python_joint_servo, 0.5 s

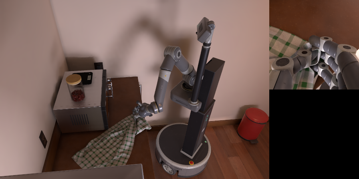R joints -68 34 25 113 133 -78 60, 266 484 957, 71 -4 -71, 10 -98 16, 0, tips 0 -6 176, 30 -2 175, 0 15 181, -30 0 175. Torso joints 754. Camera -479 1373 2166, 50 -58 -64, -77 -64 -1
arm.servo_j([-1.181, 0.590, 0.443, 1.979, 2.317, -1.363, 1.055])
arm.gripper.move(0.000)
arm.move_thumb(0.000, -0.006, 0.176)
arm.move_index(0.030, -0.002, 0.175)
arm.move_middle(0.000, 0.015, 0.181)
arm.move_ring(-0.030, 0.000, 0.175)
torso.move(0.754)

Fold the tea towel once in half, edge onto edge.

arm.servo_j([-1.184, 0.595, 0.442, 1.977, 2.315, -1.362, 1.059])
arm.move_thumb(0.000, 0.006, 0.170)
arm.move_middle(0.000, 0.000, 0.175)
arm.move_ring(-0.030, -0.001, 0.175)
